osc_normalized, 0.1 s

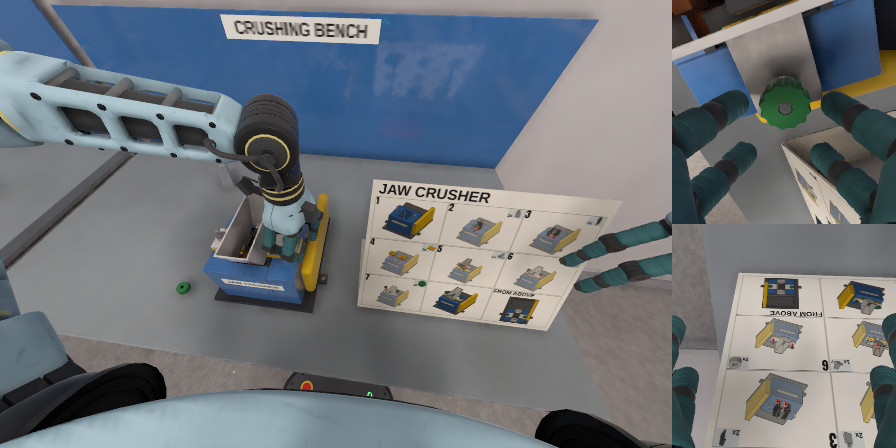R 284 -369 270, 0 0 -100, 0 100 0, 112, tips 19 -66 131, 19 66 131, -19 66 131, -19 -66 131. L 351 99 182, 0 -1 -100, 93 -37 1, 41, tips 18 29 131, 19 -28 131, -19 -26 130, -19 25 131. Camera 127 5 543, 60 5 -80, 9 -100 0

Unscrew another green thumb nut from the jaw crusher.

[0.000, 0.000, 0.000, 0.000, 0.000, 0.000, -1.00, 0.000, 0.000, 0.000, 0.000, 0.000, 0.000, 0.000, 0.000, 0.000, 0.000, 0.000, 0.000, -0.007, 0.005, 0.001, 0.000, 0.000, -0.108, 0.28, 0.000, 0.000, 0.000, 0.000, 0.000, 0.000, 0.000, 0.000, 0.000, 0.000, 0.006, 0.003]
